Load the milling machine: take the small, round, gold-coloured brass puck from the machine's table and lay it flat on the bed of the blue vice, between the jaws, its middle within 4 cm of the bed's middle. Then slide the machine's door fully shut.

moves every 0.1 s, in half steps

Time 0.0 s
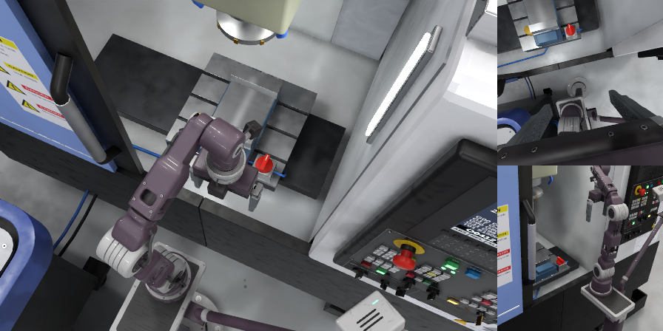C569 R499735324500600500592500460110e458699288

hold
R498508508500504500500
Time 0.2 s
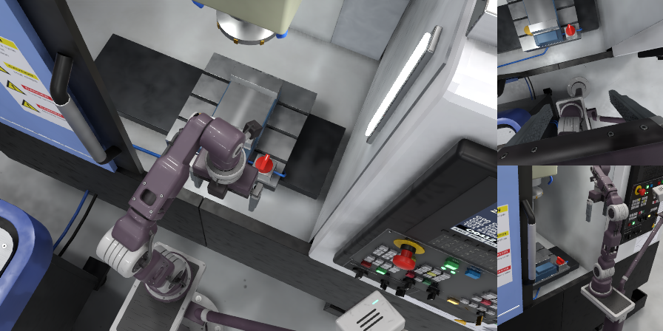C569 R499735324500600500591500460110e458699288

R494522519500508500496
R488546536503516499500
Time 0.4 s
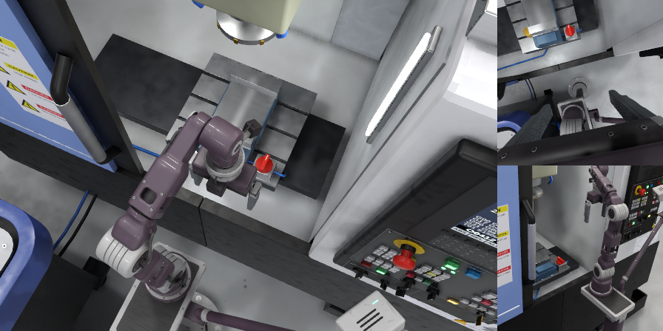C569 R498738327500600500590500456110e458699288

R485568552503524499493
R479582563504530499500
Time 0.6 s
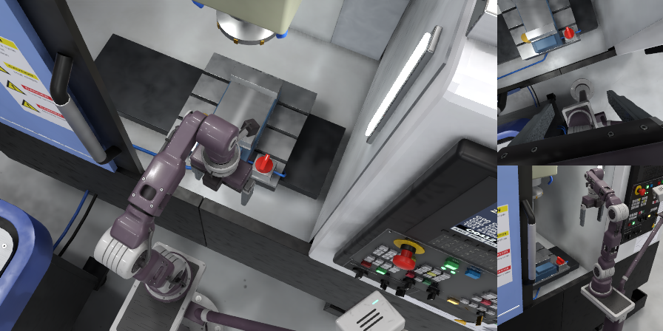C569 R496746332501600501586500448103e457699287

R476584568505532497497
R474586572505532497500
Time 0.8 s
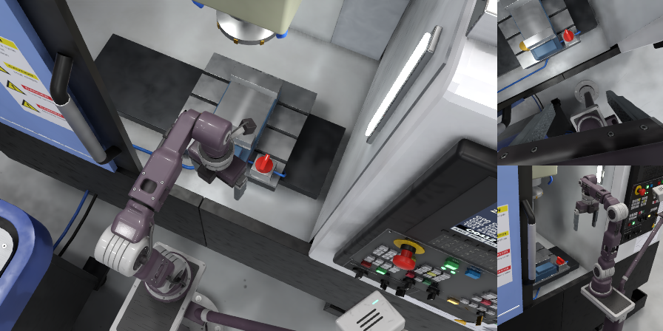C569 R494755339502600502579499439100e457699288

R477588577505534497497
R479588577505534497500
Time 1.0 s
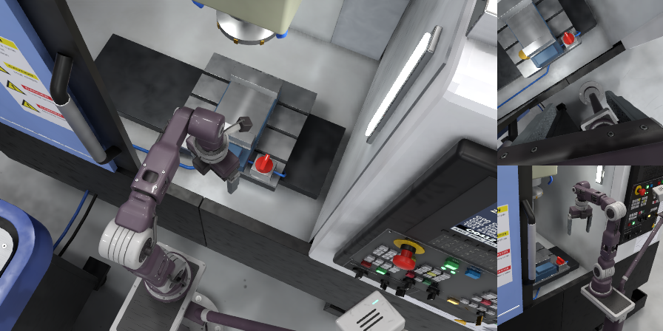C569 R492764347503600502571499430097e458699291

R480588580505534497497
R481584582505534497500
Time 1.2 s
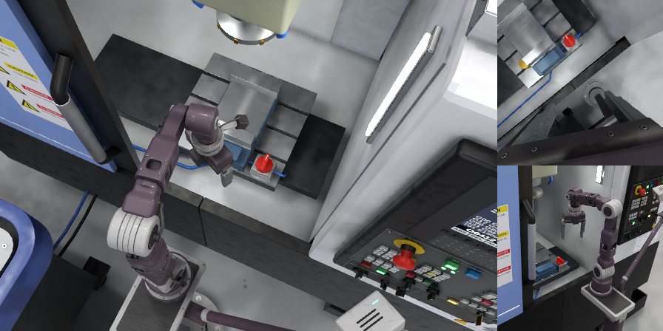C569 R490773355504600502563499422094e461699295

R481584582506534496497
R481582584506534496500
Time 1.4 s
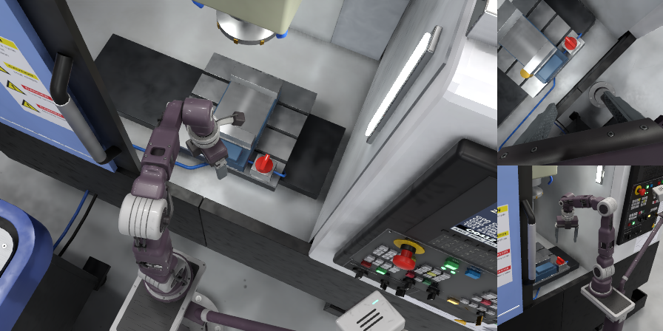C569 R488781363506600502553499415091e464699302

R480580588506534496497
R480578588505536497500
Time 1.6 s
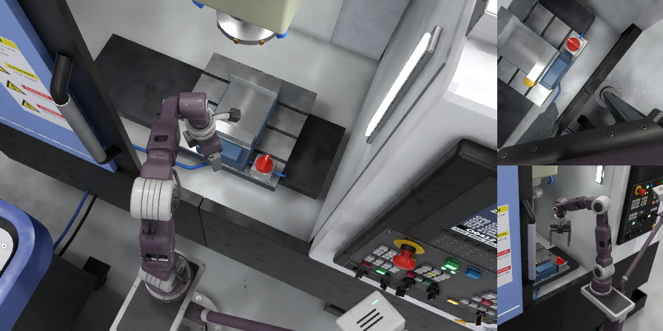C569 R486789371508600502542498409088e467701310

R483578585505536497497
R485576585505536497500
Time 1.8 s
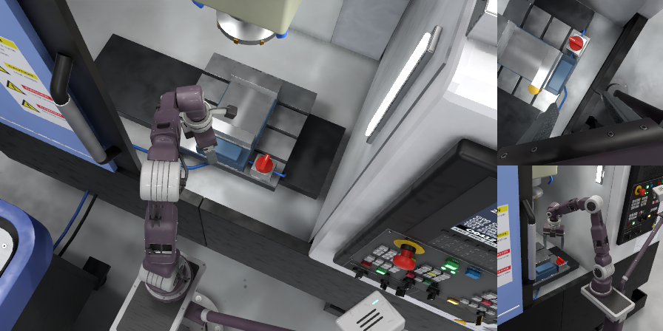C569 R485797380509600502530499405085e470703320

R481578591506534496497
R481576591504534495500
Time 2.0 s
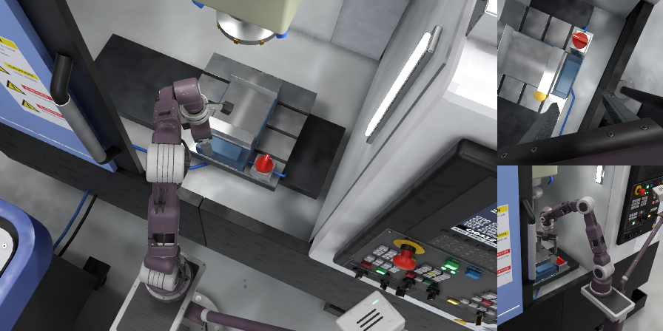C569 R483803386510599501521499402082e471708330

R483580591504536495497
R483582591504536495500
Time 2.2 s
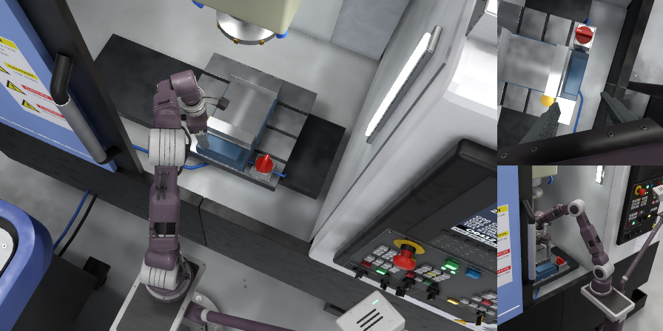C569 R481813397513599499505499400079e470714341

R480580588504536495497
R478578587504536495500
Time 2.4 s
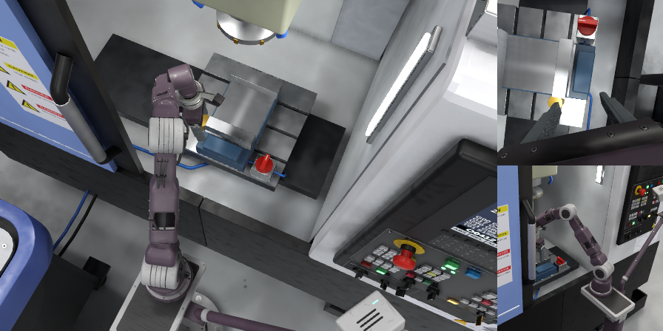C569 R479819404514599498496499400076e468722351

R475576589504536495497
R475572589501534496500
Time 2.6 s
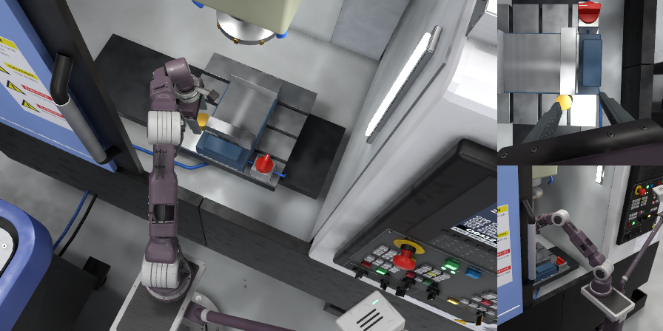C569 R476828415515599496480499402073e465731359

R480568586501532496500
R486556569503526497500
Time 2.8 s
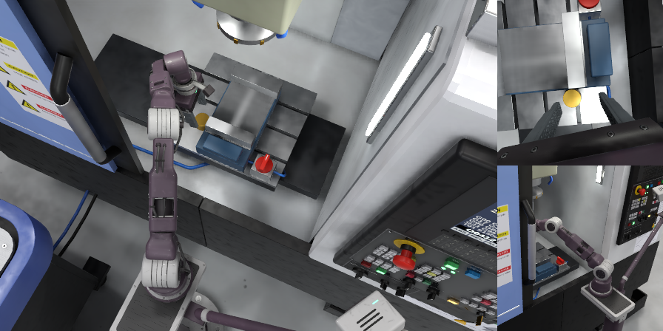C569 R475833421516599494472499404073e463743367

R492540550503520497500
R497522528503512499500
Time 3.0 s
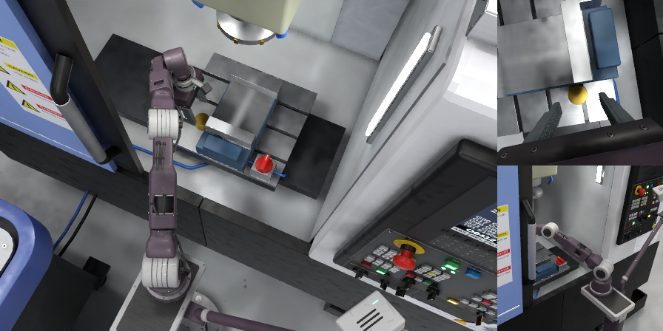C569 R474838427516598493464499407073e461751371

R499510515
hold
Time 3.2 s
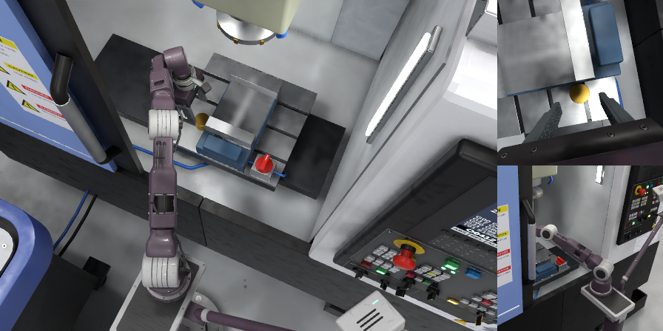C569 R474839428516598493463500407073e461754372

hold
R500502500501500498503
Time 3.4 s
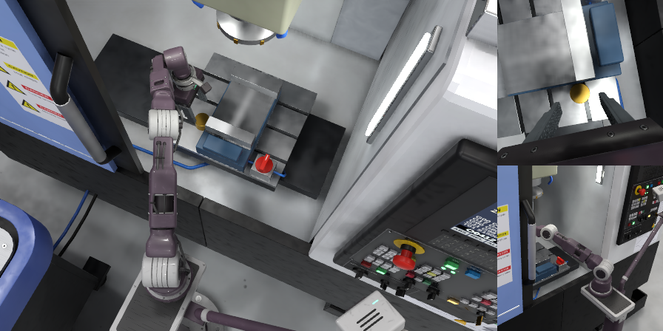C569 R474839428516598493463500407073e461754372

R500516500
R503534497500500500495
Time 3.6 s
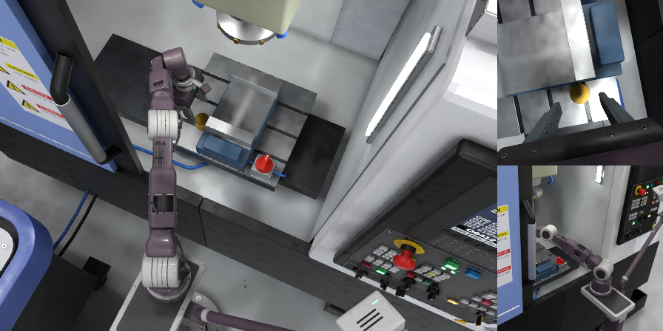C569 R474841428517598493463500407073e460754373

R508554494
R511566493
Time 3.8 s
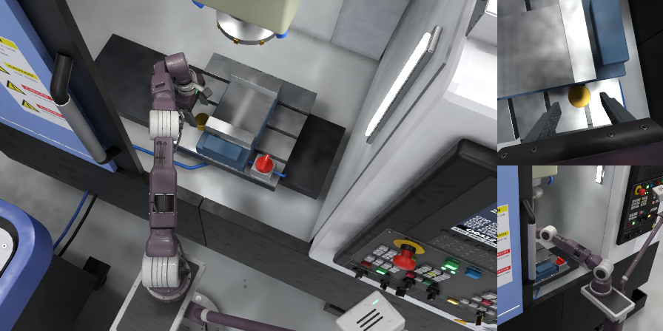C569 R475845427516598493463500407076e461756373

R510566495
R508558494
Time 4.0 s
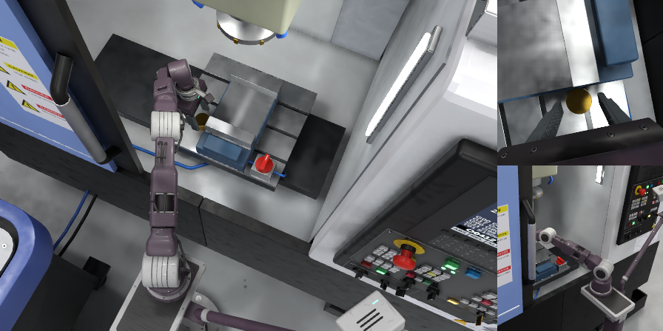C569 R476853426516598493463500407068e461760374

R508544496e511518506
R508534496
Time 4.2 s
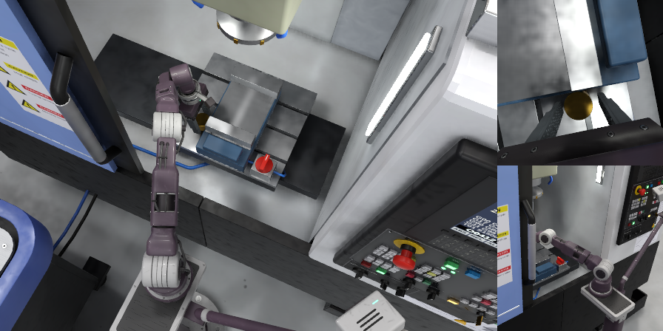C569 R477858426516598493463500407068e462762375

R505520497
R503508499
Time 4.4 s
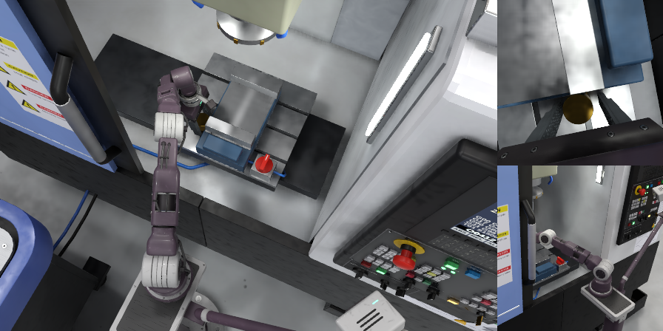C569 R477859426516598493463500407068e463763375

hold
R499500502500500500460
R499500502500500500460
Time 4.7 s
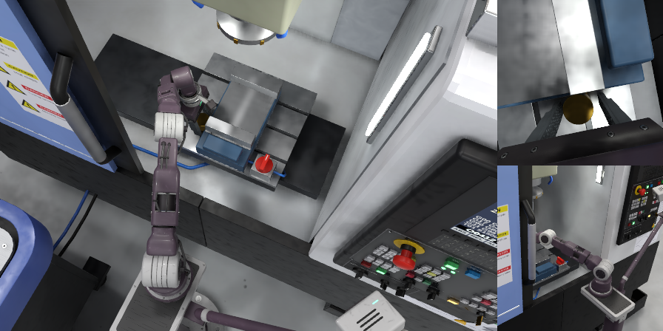C569 R477859426516598493463500407068e463764375

R500500500500500500460
hold
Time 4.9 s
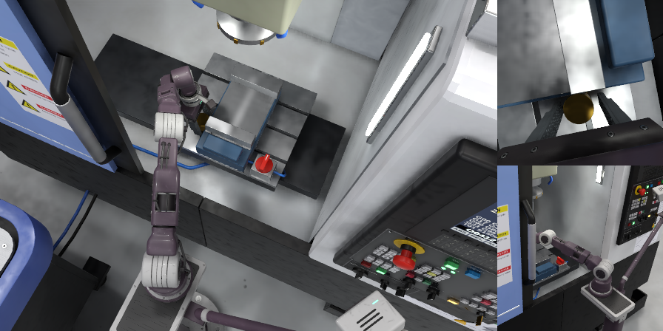C569 R477859426516598493463500407068e463764375

R500498500500500500460
R500500500500500500460
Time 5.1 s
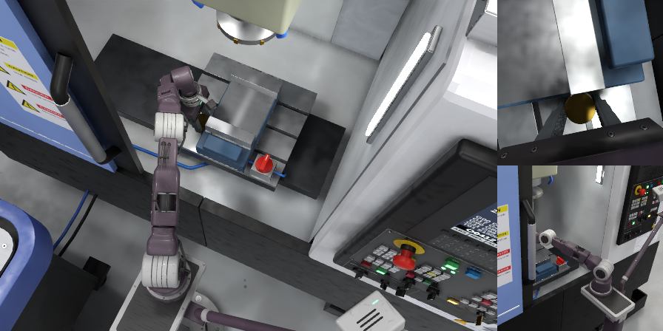C569 R477859426516598493463500407050e463764375

R500500500500500500490
R500500500500500500490
R500500500500500500490
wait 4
R497480501500496500500
R493460502500490500500
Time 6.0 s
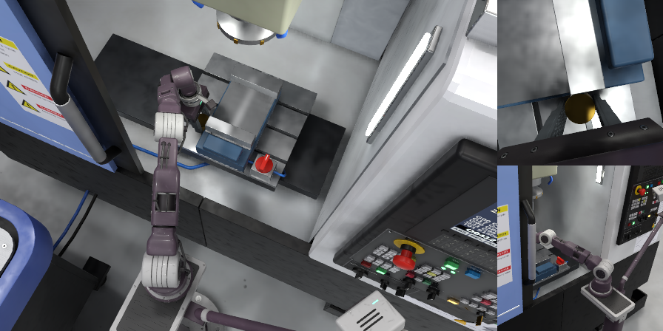C569 R477859426516598493463500407050e463763375

R487430506502484501500
R484412510500480500500
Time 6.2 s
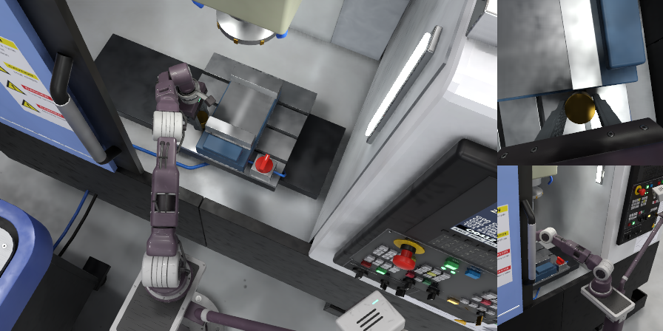C569 R476853426517598495468500405050e462758374

R488400511500476500500
R495400509500472500500
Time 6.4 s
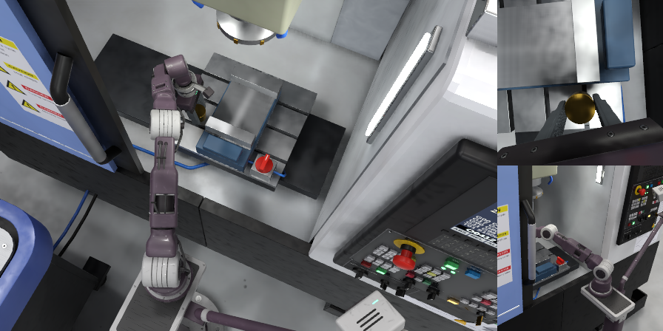C569 R474843427517598496476500403050e462753372

R510416508500468500500
R522436509500464500500
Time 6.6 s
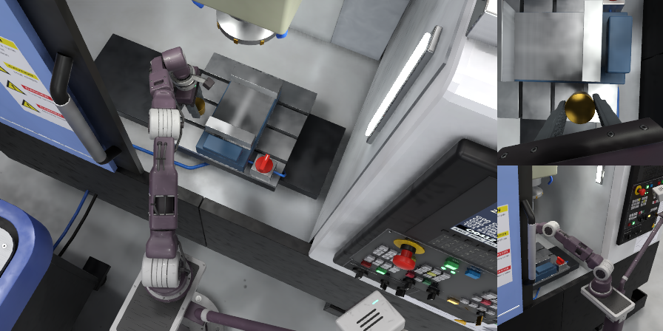C569 R474836428517598498484500401050e462748370

R539462511500460500500
R548482507498460499500
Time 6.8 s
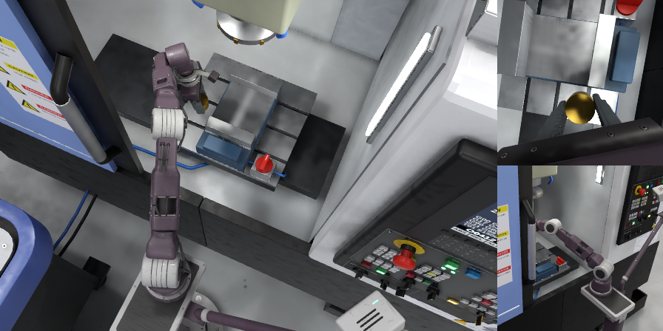C569 R478830429517599501501501400050e465746369

R554492507500460500500
R556496508501460498500
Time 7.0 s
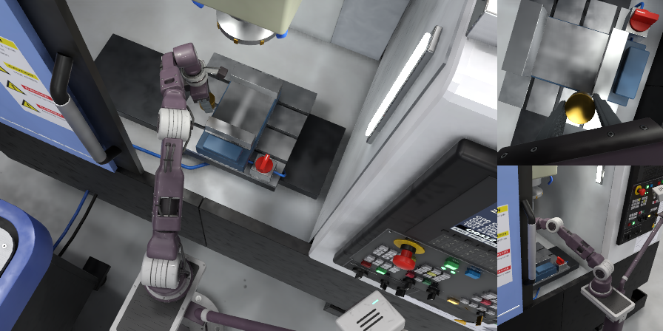C569 R484829430517599503515500401050e469745368

R554496507501460498500
R556496508500460500500
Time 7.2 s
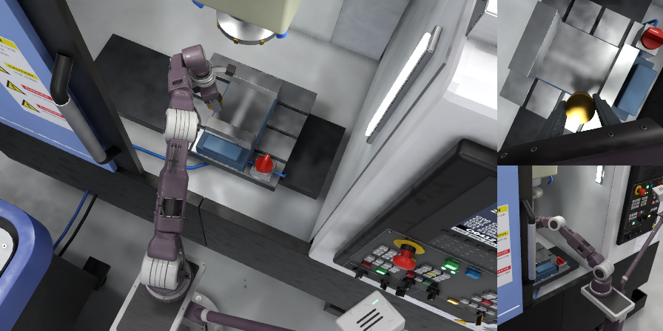C569 R489830431517598505529500404050e473745367

R558496509500460500500
R558498509500460500500
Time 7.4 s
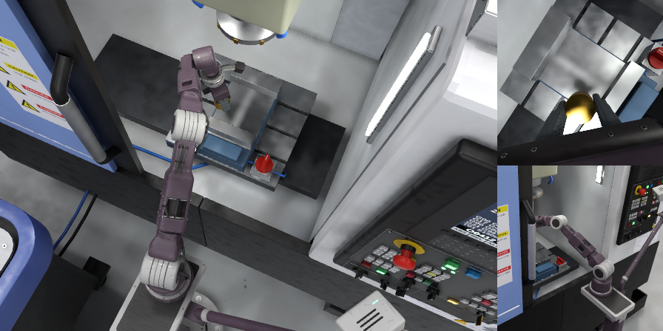C569 R495829431516598508542500409050e477745367

R554500507501460498500e551508492
R551504506500462500500
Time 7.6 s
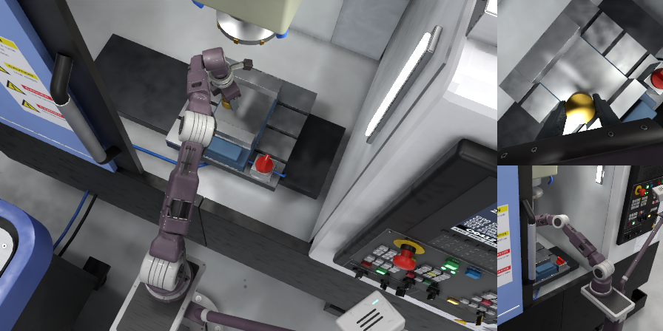C569 R501830432515598510555500416050e482746366

R546520507500464500500
R542536507500468500500
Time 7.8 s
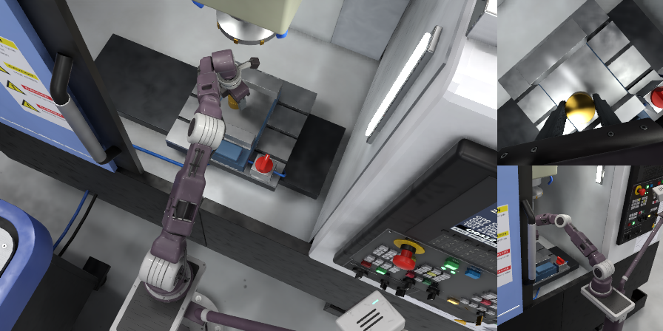C569 R506832433513598511565500424050e487748366

R529542507501476498500
R515536505500484500500
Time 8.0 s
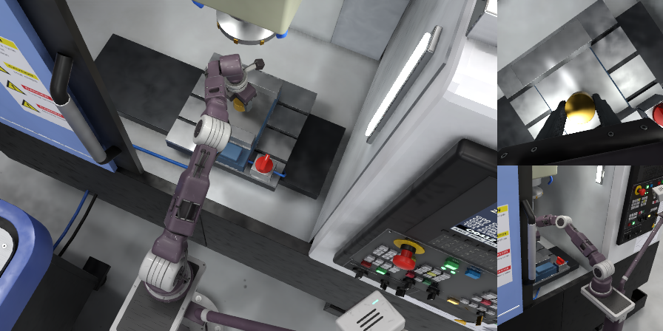C569 R509836433512598513572500431050e490751366

R506520502500492500500
R502506501
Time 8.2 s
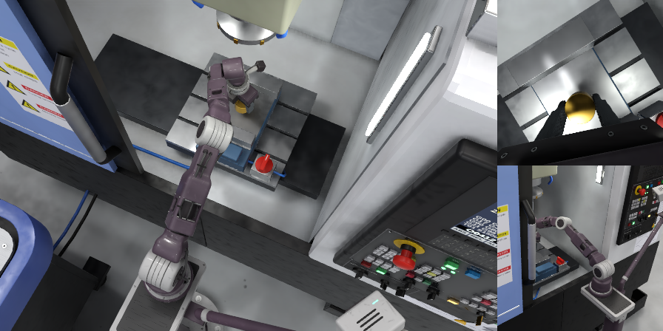C569 R510839434512598513574500433050e491753367

hold
hold
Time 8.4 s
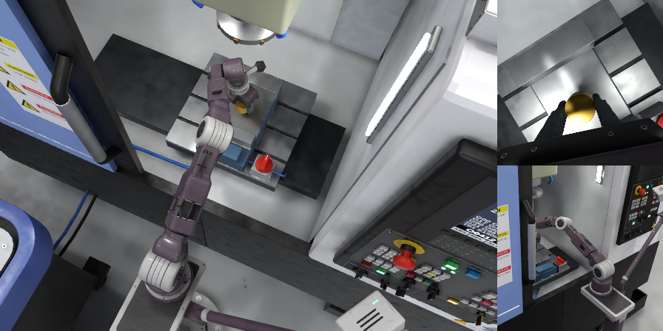C569 R510840434512598513575500433050e491753367

hold
R500506500
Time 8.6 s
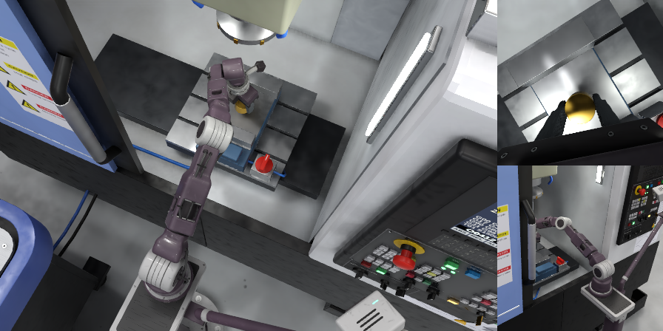C569 R510840434512598513575500433050e491753367

R498518499
R498526499
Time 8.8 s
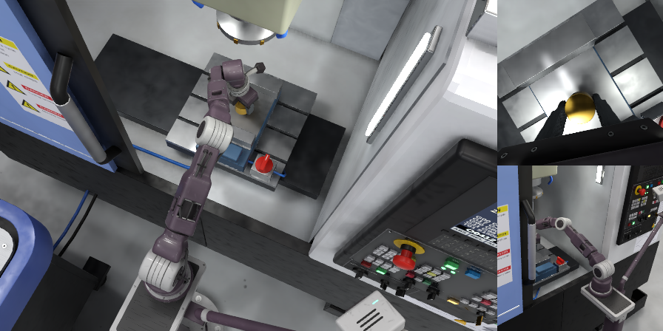C569 R510842434512598513575500433050e491754367

R498526499
R500520500
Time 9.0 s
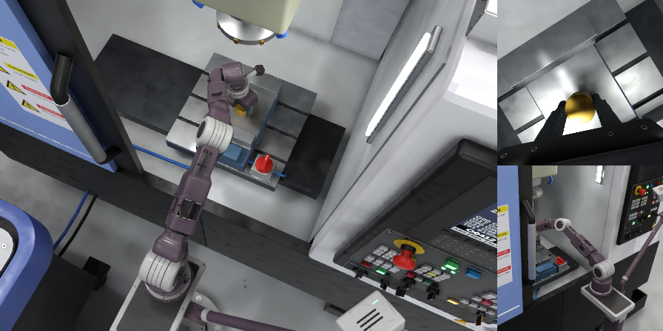C569 R510845434512598513574500433050e491756368

R501512498
hold
hold
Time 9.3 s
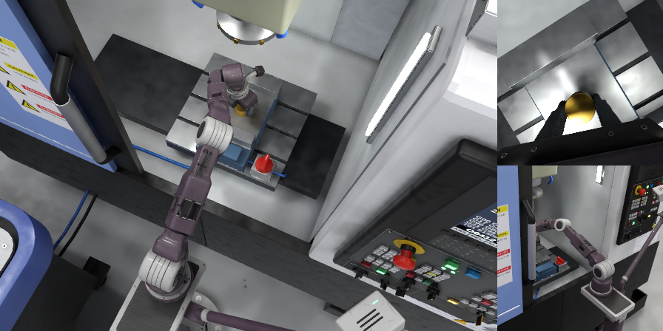C569 R510846434512598513574500433050e491756368

hold
R500496500
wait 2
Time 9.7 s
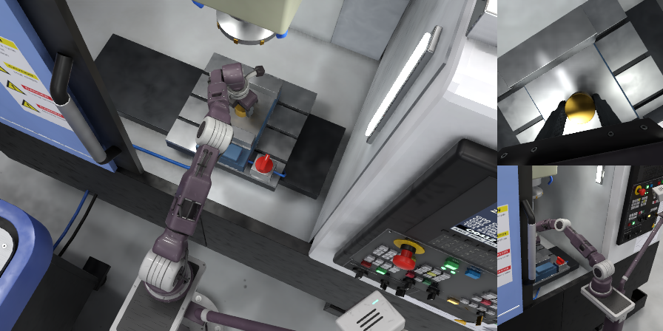C569 R510846434512598513574500433050e491757368

hold
R500500500500500500527
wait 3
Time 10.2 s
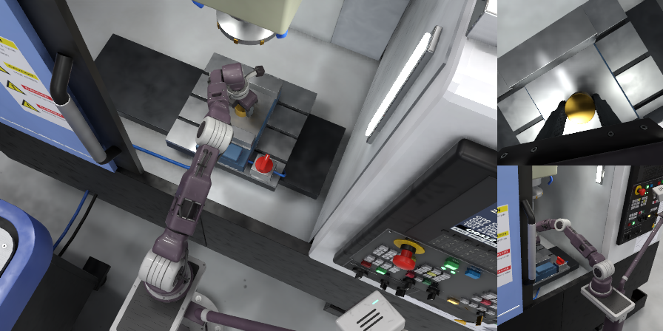C569 R510846434512598513574500433050e491757368

hold
hold
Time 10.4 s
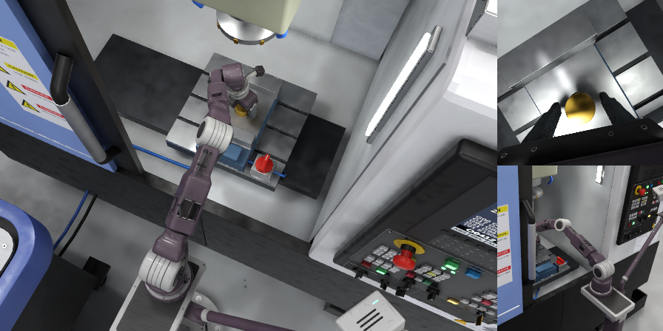C569 R510846434512598513574500433076e491756368

hold
R496490494
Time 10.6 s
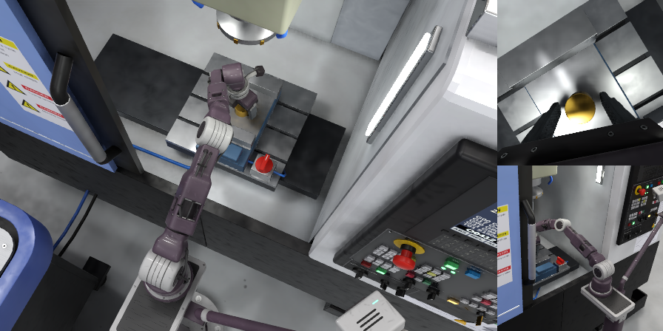C569 R510846434512598513574500433077e491757368

R490476486
R482452477
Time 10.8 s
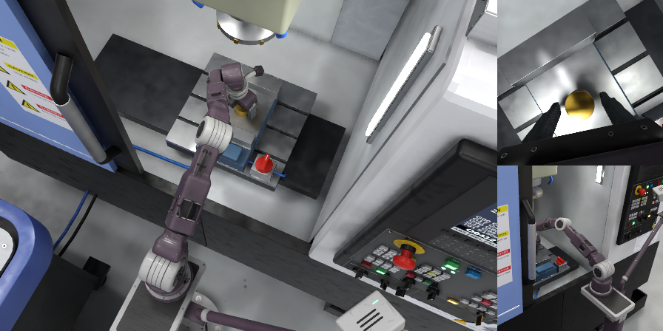C569 R509844433512598513574500433077e490754367

R474428470
R464412461503498499500
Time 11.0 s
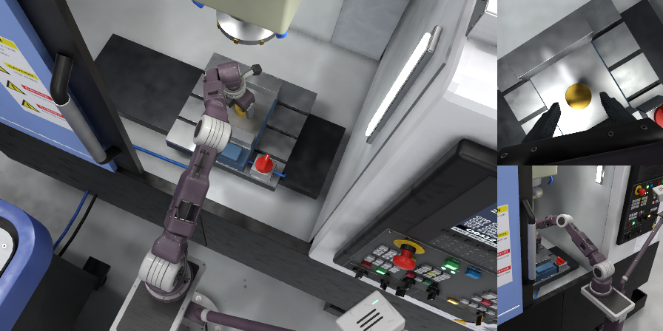C569 R507837430512598513574500433077e489746364

R457408450503496497500
R450412441506494494500
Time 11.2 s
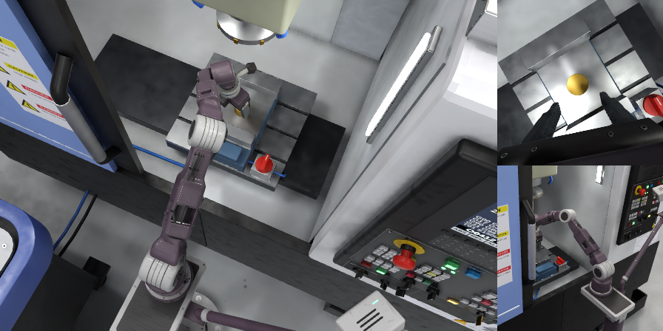C569 R502828425513598515575500434077e486736359

R444414433509492492500
R441418430509490492500
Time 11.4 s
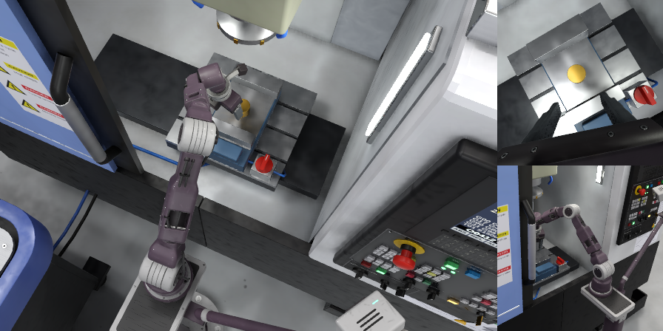C569 R498821421515597518577500436077e481724351

R444422433509490492500e457418414
R445424431509488490500
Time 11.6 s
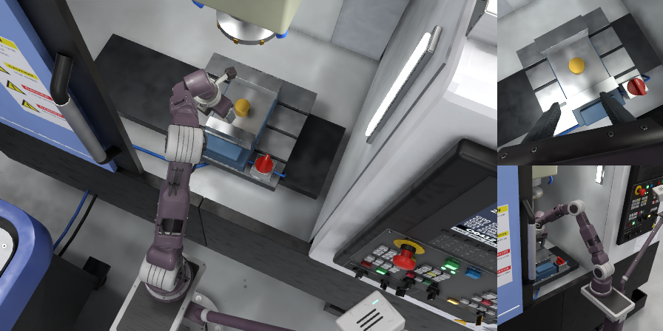C569 R491811412517596524579501439077e476716342

R449428431511488491500
R452430429511490491500
